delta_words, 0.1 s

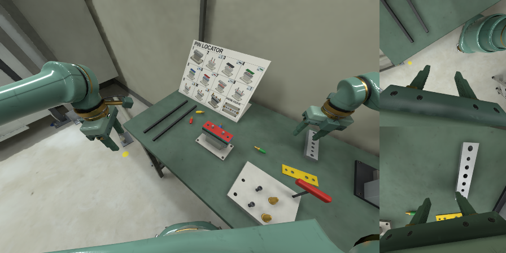R 467 412 299, 0 100 -1, 94 0 -33, 60. L -246 357 242, 2 100 -1, 11 -1 -99, 61. Base. Camera 500, 0 77 64, 100 0 0

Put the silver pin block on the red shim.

R right 57 down 10 near 1 cw 11 L right 0 tipaway 0 B500500500
